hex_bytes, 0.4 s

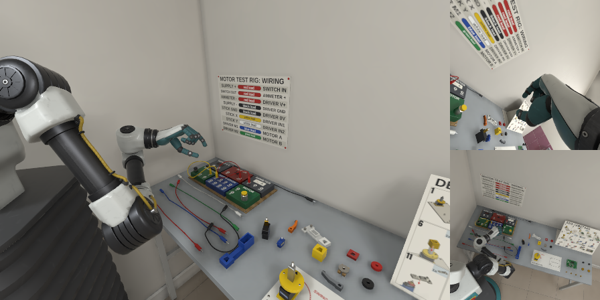R -107 285 666, 75 64 -15, 63 -65 41, 18, tips 14 24 124, 16 69 126, 6 44 74, -10 40 66, -21 39 59. Base. Camera 580, -3 41 91, 100 7 0

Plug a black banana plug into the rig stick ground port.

8E4634AFBAB47C15BBCD57FF8187F9800800800800800800800800800800800800800800800
